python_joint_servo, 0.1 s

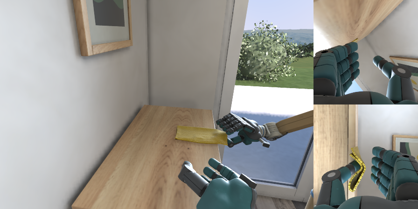R joints -29 20 81 157 -54 -145, 350 -319 980, 91 41 10, -11 0 99, 31, tips 0 -29 180, 43 28 183, 14 28 183, -14 28 183, -43 28 183. L joints -3 9 98 84 -65 157, 475 68 1061, 43 -88 -21, 79 26 55, 40, tips 0 35 181, 43 -31 184, 14 -31 184, -14 -31 184, -43 -31 184. Torso joints 726. Camera 506 472 1423, 19 -91 -38, -98 -20 0
right.servo_j([-0.499, 0.354, 1.412, 2.733, -0.951, -2.535])
right.gripper.move(0.031)
right.move_thumb(0.000, -0.029, 0.180)
right.move_index(0.043, 0.028, 0.183)
right.move_middle(0.014, 0.028, 0.183)
right.move_ring(-0.014, 0.028, 0.183)
right.move_little(-0.043, 0.028, 0.183)
left.servo_j([-0.054, 0.160, 1.715, 1.457, -1.143, 2.741])
left.gripper.move(0.040)
left.move_thumb(0.000, 0.035, 0.181)
left.move_index(0.043, -0.031, 0.184)
left.move_middle(0.014, -0.031, 0.184)
left.move_ring(-0.014, -0.031, 0.184)
left.move_little(-0.043, -0.031, 0.184)
torso.move(0.726)

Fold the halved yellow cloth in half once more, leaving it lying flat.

right.servo_j([-0.527, 0.366, 1.487, 2.676, -0.853, -2.439])
right.gripper.move(0.024)
right.move_thumb(0.000, -0.025, 0.180)
right.move_index(0.043, 0.024, 0.183)
right.move_middle(0.014, 0.024, 0.183)
right.move_ring(-0.014, 0.024, 0.183)
right.move_little(-0.043, 0.024, 0.183)
